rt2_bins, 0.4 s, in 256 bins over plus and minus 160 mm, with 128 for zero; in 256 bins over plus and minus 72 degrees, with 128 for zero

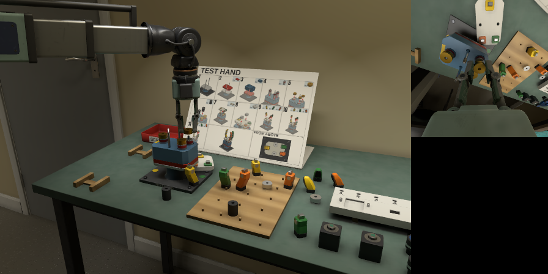R 594 -372 155, 0 0 -100, 52 -85 0, 23. Base. Camera -176 -850 456, 82 45 -35, 47 -88 -2

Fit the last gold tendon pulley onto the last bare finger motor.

0 128 127 121 128 128 128 254 128 128 128
